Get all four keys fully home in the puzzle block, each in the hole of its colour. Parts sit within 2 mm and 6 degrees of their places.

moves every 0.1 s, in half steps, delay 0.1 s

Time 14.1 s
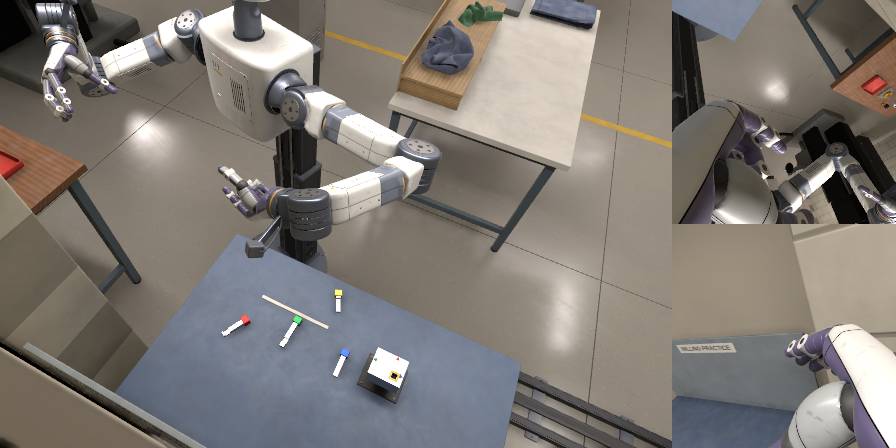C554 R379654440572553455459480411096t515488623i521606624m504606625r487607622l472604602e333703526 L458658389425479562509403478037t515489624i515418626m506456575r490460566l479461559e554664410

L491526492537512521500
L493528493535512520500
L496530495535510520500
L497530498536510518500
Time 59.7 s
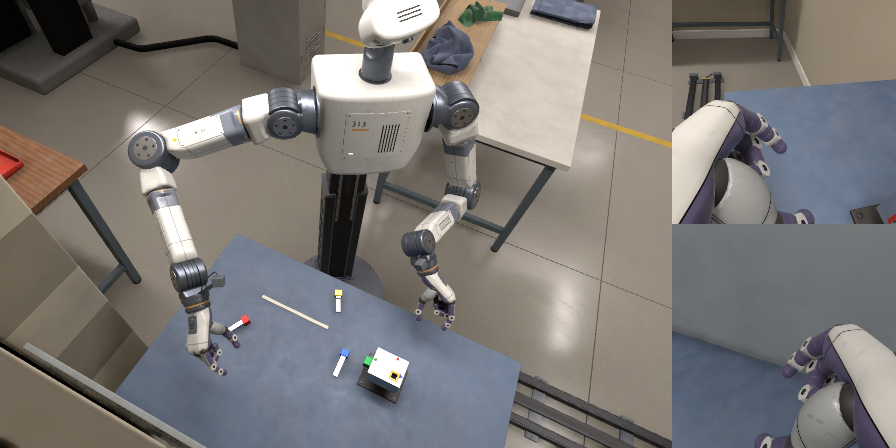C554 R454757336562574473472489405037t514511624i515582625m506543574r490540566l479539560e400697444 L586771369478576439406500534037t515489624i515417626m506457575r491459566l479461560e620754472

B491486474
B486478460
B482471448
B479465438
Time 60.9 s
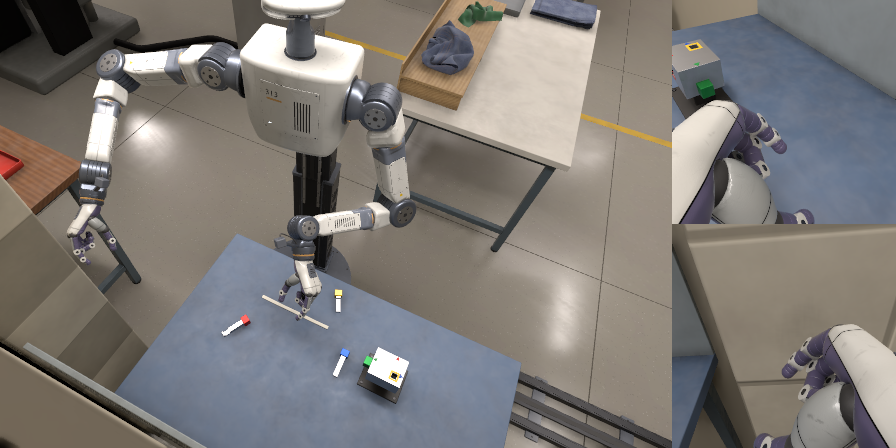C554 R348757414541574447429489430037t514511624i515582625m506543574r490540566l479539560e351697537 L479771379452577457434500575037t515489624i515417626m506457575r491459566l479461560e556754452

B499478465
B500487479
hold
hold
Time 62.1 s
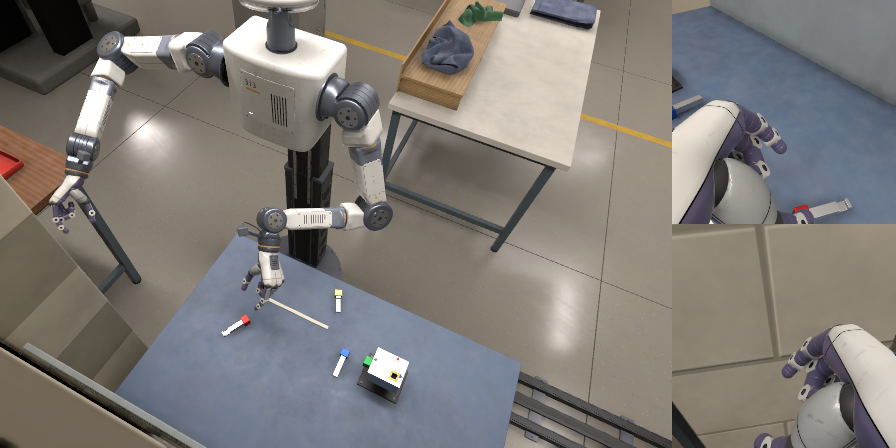C554 R333757429536574443423489437037t514511624i515582625m506543574r490540566l479539560e348697549 L461771383448576462441500581037t515489624i515417626m506457575r491459566l479461560e547754450

L498552503
L497574505
L497576505500502500500
L496564502
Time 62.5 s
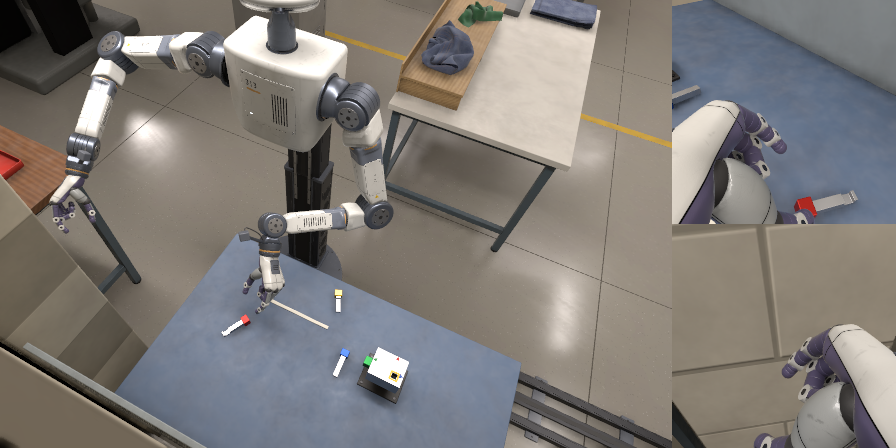C554 R333757429536574443423489437037t514511624i515582625m506543574r490540566l479539560e348697549 L460783384448576462441500581037t515489624i515417626m506457575r491459566l479461560e548755453

L496546500
L497524498
L498510499
hold
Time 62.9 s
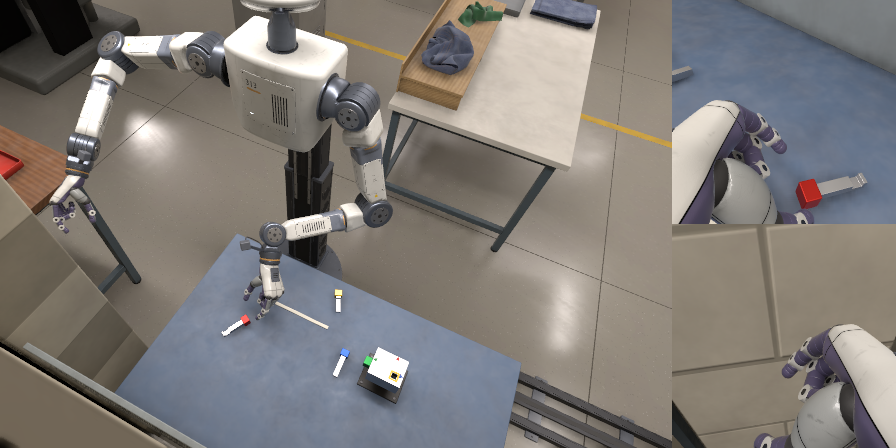C554 R333757429536574443423489437037t514511624i515582625m506543574r490540566l479539560e348697549 L460789384448576462441500581037t515489624i515417626m506457575r491459566l479461560e547755454

hold
hold
L496514495t500495501i499505500
L489528491
L486538489t500496500i500505500
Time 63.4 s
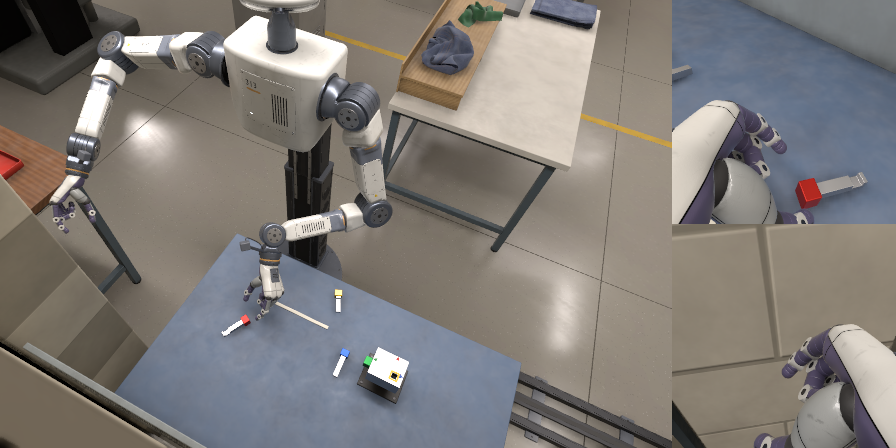C554 R333757429536574443423489437037t514511624i515582625m506543574r490540566l479539560e348697549 L459791383448576462441500581033t515487624i515420626m506457575r491459566l479461560e546755454

L484538488t500497500i500505500
L486538489t500496500i500506500
L485536490i500506500
L488530492t500496500i500506500
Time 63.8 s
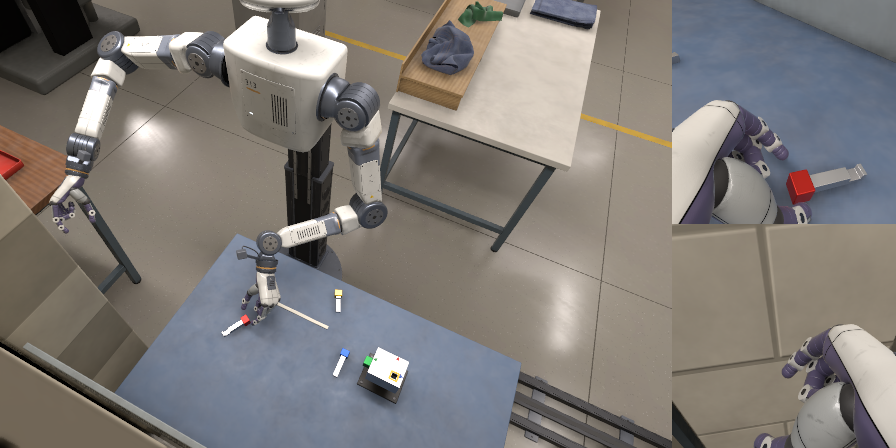C554 R333757429536574443423489437037t514511624i515582625m506543574r490540566l479539560e348697549 L456798381448576462441500581025t515482625i515427626m506457575r491459566l479461560e542756453

L492522495t500495500i500506500
L495512497t500495500i500506500
Lt500495500i500506500
Lt500495500i500506500
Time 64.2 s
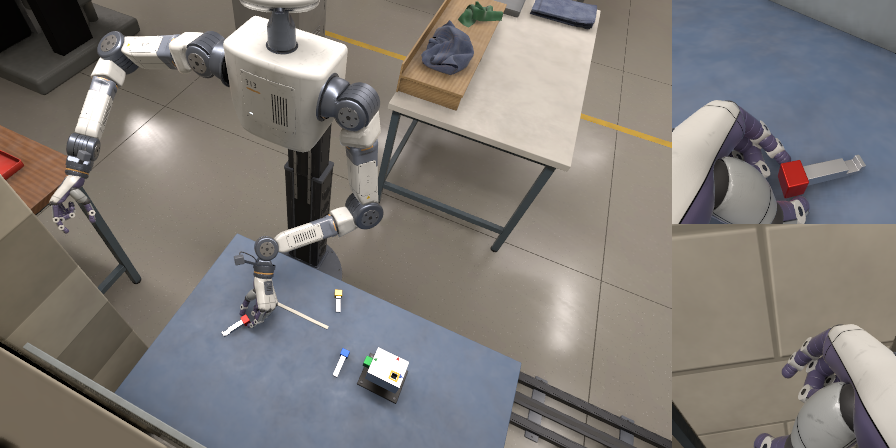C554 R333757429536574443423489437037t514511624i515582625m506543574r490540566l479539560e348697549 L455802380448576462441500581015t515476625i515434626m506457575r491459566l479461560e540756453

Lt500494500i501506500
Lt500494500i501507500
Lt500492498i501509497m500500499
Lt502477492i504523490m500500497r500500498l500500498
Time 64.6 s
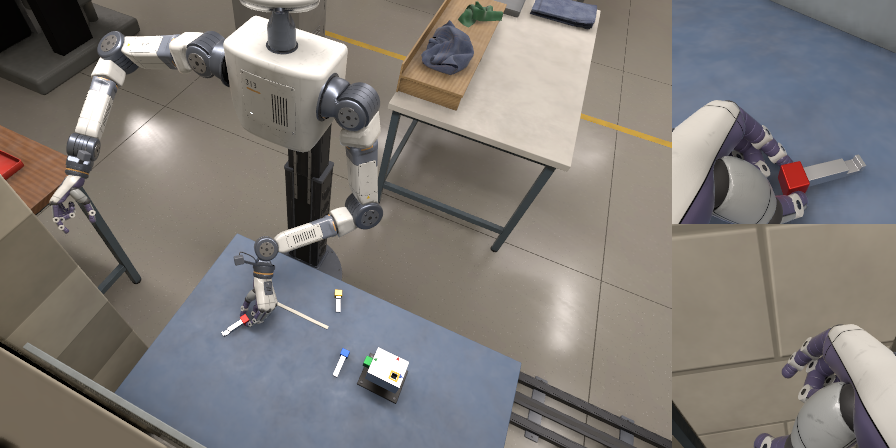C554 R333757429536574443423489437037t514511624i515582625m506543574r490540566l479539560e348697549 L455802380448576462441500581011t515473625i515438626m506457574r491459566l479461560e540756453

Lt504464484i507535481r500500497
Lt505460481i508537479m500500497l501500497
L500498500t505460481i507538479m500500497r499500497
L500486500m500500497r499500497l501500497
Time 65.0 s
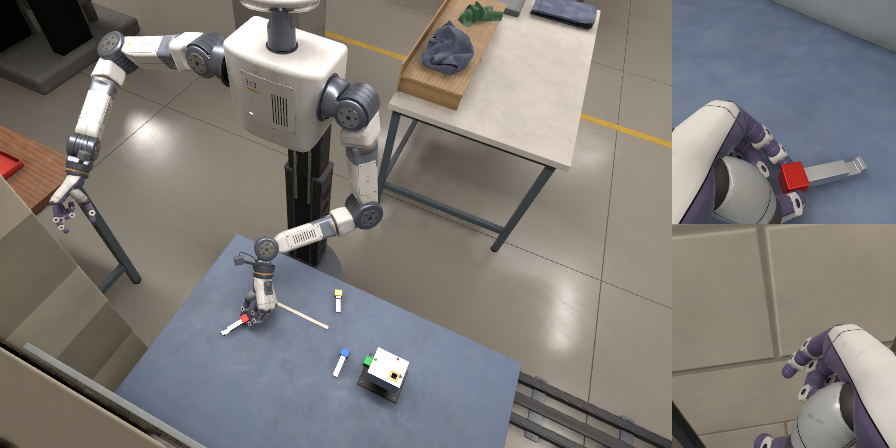C554 R333757429536574443423489437037t514511624i515582625m506543574r490540566l479539560e348697549 L455802380448576462441500581008t515471624i516439625m507456571r490460562l479461557e540756453

L500470500m500500497
L500452500i508539478m500500497r500499497l500500498e511496490
L500442500m500500497l500500498
L500446500
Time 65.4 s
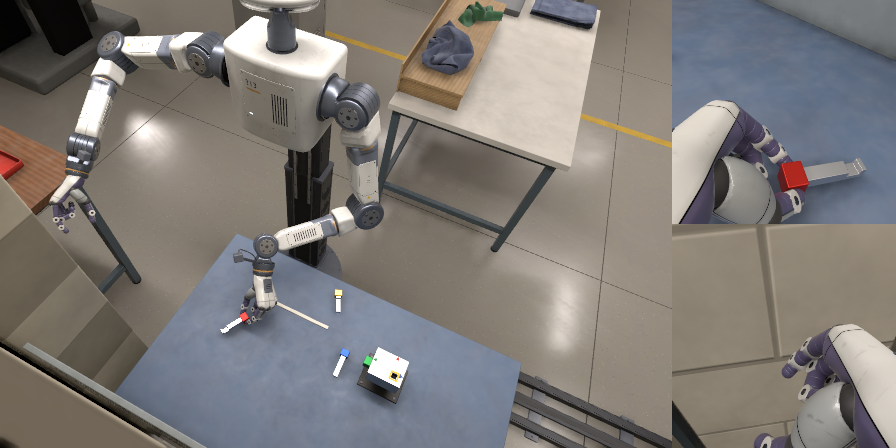C554 R333757429536574443423489437037t514511624i515582625m506543574r490540566l479539560e348697549 L455796380448576462441500581008t515471624i516439626m507456567r490459559l479461554e541756452

L501458498m500500497r500499498l500499498
L500476500
hold
Lm500499498r500499499l500499499
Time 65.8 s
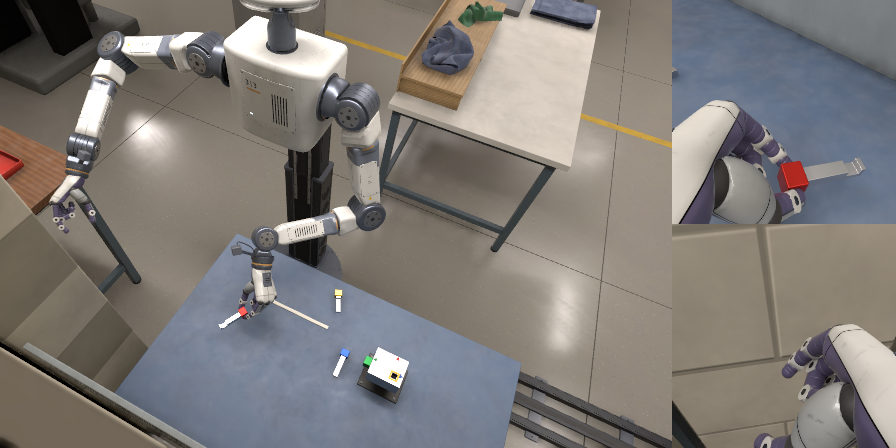C554 R333757429536574443423489437037t514511624i515582625m506543574r490540566l479539560e348697549 L455788380448576462441500581008t515471624i515439626m507456564r490458557l478460552e542755451

hold
hold
Lt506462482i508539478l502503502
hold
Ll502502502
Lr499499499
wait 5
L510504499496498507500
L519510500492494516500
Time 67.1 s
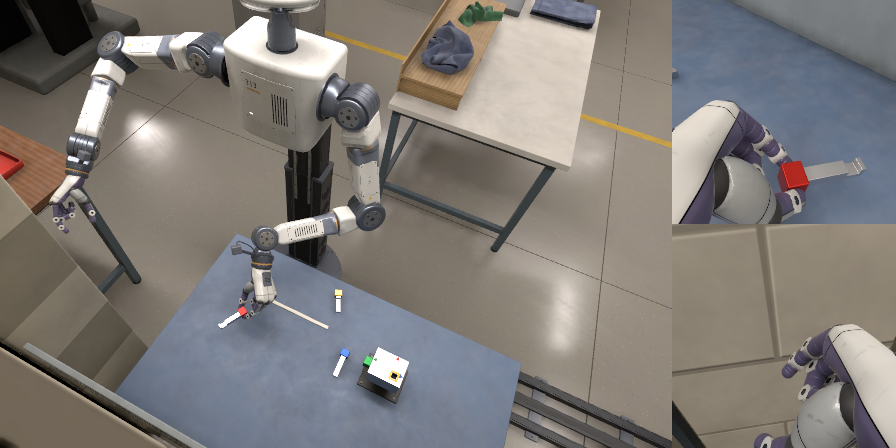C554 R333757429536574443423489437037t514511624i515582625m506543574r490540566l479539560e348697549 L456789380446574461441500581009t515471624i516439626m507455563r490457556l480462553e542755451

L531516500488492526500
L539518499487490532500
L550516496486490534500
L559514493486492536500
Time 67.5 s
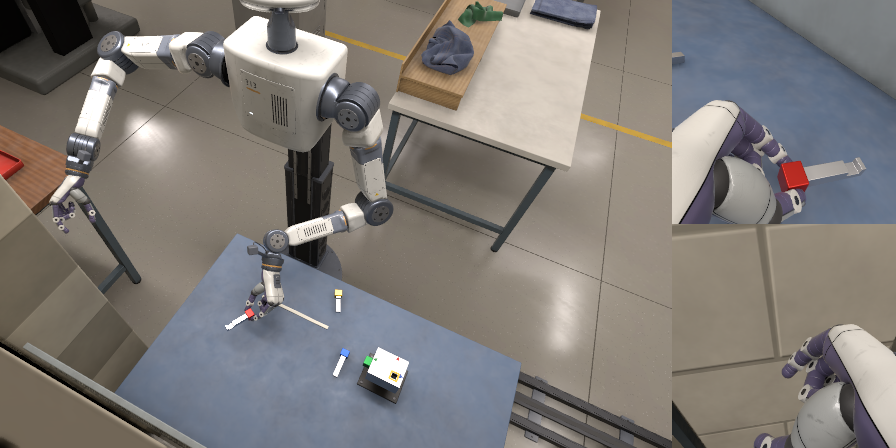C554 R333757429536574443423489437037t514511624i515582625m506543574r490540566l479539560e348697549 L462791379436561452437495577009t515471624i516439626m507455563r490457556l480462553e550755458

L567510488487494539500
L575506486489496540500
L587498482492500542500
L598494477495504542500
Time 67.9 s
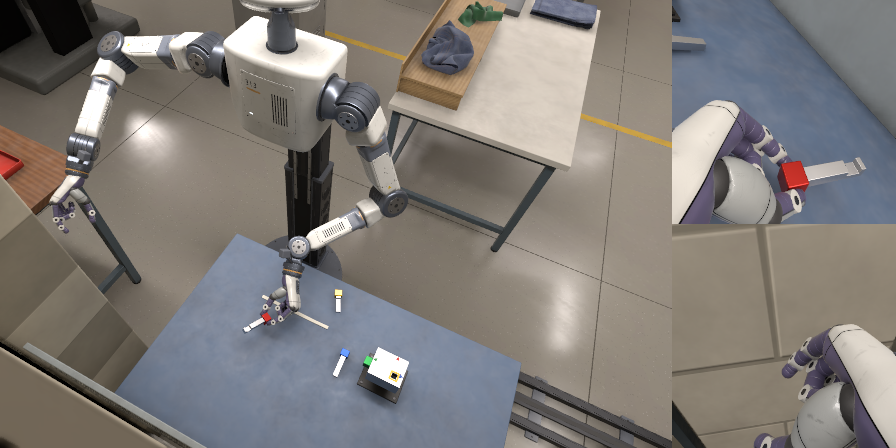C554 R333757429536574443423489437037t514511624i515582625m506543574r490540566l479539560e348697549 L478791376423535447439482577009t515471624i516439626m507455563r490457556l480462553e563751464

L604488474501510539500
L610486475508516536500
L609484482514520530500
L604488490520524525500
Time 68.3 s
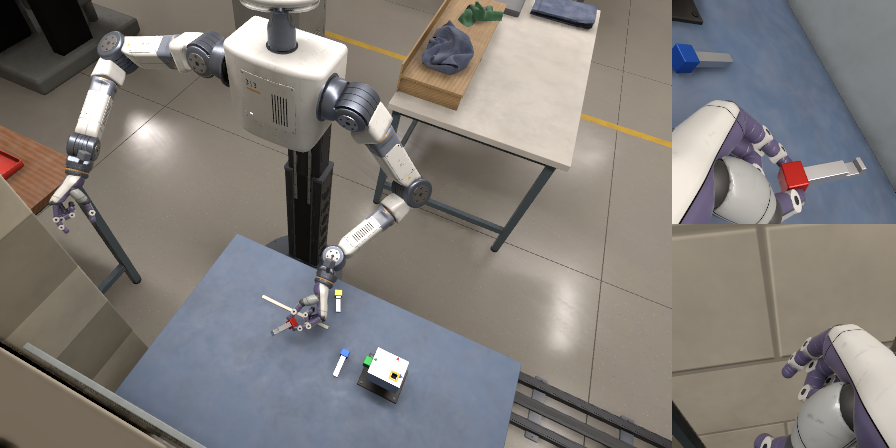C554 R333757429536574443423489437037t514511624i515582625m506543574r490540566l479539560e348697549 L496788372413520456451466581009t515471624i516439626m507455563r490457556l480462553e580740465

L590492500526524519500
L581498507531524515500
L573502511532522513500
L572506513535520513500
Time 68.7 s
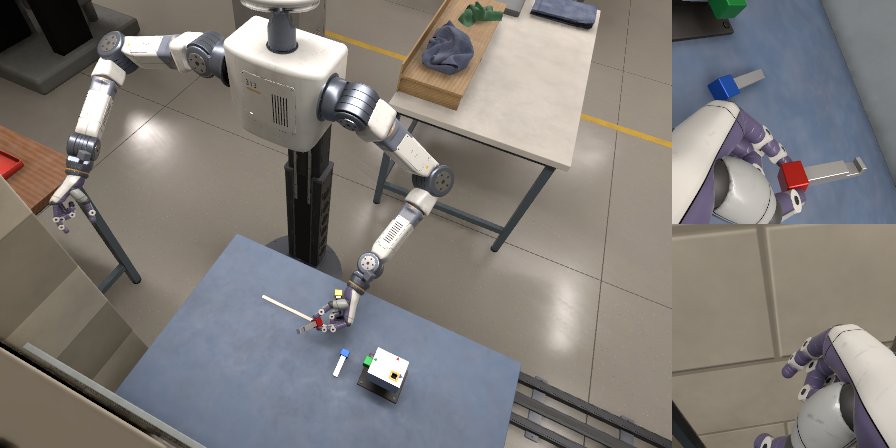C554 R333757429536574443423489437037t514511624i515582625m506543574r490540566l479539560e348697549 L512787374405517474469446579009t515471624i516439626m507455563r490457556l480462553e591729465

L573508516536516514500
L572508517537514512500
L573508516537510512500
L573508511537506512500
